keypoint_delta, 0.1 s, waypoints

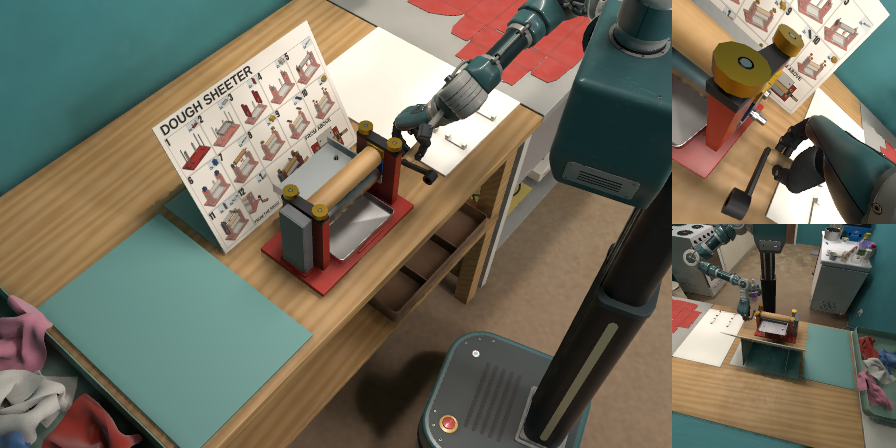R 166 1150 1064, 7 100 -5, -79 9 60, 17, tips 15 30 124, 24 62 125, 6 63 125, -10 42 56, -22 42 51. Base. Camera 1220, 0 80 60, 100 0 0

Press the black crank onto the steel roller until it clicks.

R468491527502497495526499477t502523491i498488495m499489496r500500500l500500500 B500500500
